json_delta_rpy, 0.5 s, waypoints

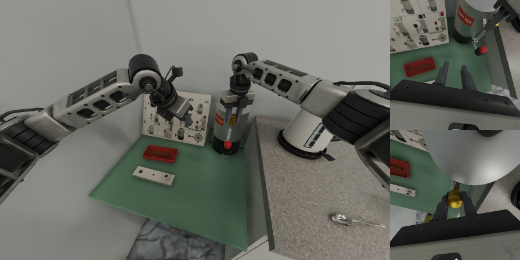R 576 -107 271, 0 0 -100, 35 -94 0, 32. L 490 73 319, 43 -30 -85, -57 -82 0, 29. Base. Head 5 40. Camera 125 7 582, 76 7 -64, 9 -100 0

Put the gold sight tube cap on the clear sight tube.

{"right": {"position": {"x": -0.1, "y": 0.1, "z": -0.8}, "rotation": {"roll": 0.0, "pitch": 0.0, "yaw": -62.2}, "grip": 0.00}, "left": {"position": {"x": 0.3, "y": -0.5, "z": 0.0}}, "base": {"forward": -0.2, "left": 0.1, "turn_left": 0.0}, "head": {"pan": 0.0, "tilt": -0.1}}
